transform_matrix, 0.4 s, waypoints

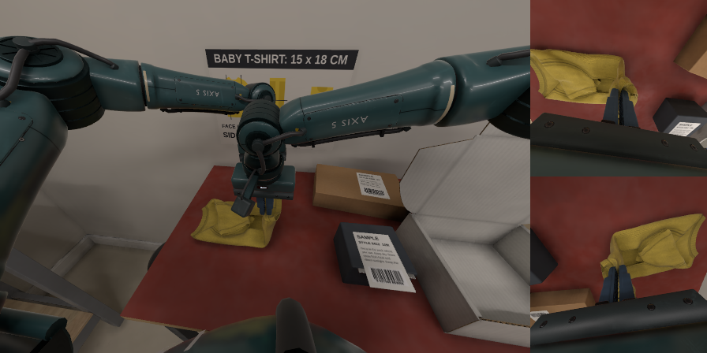R 386 41 117, 17 -1 -98, 0 100 -1, 4. L 477 50 116, -16 -12 -98, -1 -99 12, 4. Base. Head 7 38. Camera 115 10 421, 78 9 -61, 12 -99 0
right matrix: -0.985 0.004 0.172 0.386 0.002 1.000 -0.014 0.041 -0.173 -0.014 -0.985 0.117; gripper: 0.004
left matrix: 0.987 -0.008 -0.162 0.477 -0.028 -0.993 -0.116 0.050 -0.160 0.119 -0.980 0.116; gripper: 0.004
base: 0.000 0.000 0.000
head: 0.120 0.659

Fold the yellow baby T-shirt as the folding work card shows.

right matrix: -0.985 0.004 0.174 0.386 0.001 1.000 -0.015 0.062 -0.174 -0.014 -0.985 0.129; gripper: 0.006
left matrix: 0.987 -0.009 -0.160 0.477 -0.030 -0.991 -0.133 0.069 -0.157 0.136 -0.978 0.129; gripper: 0.006
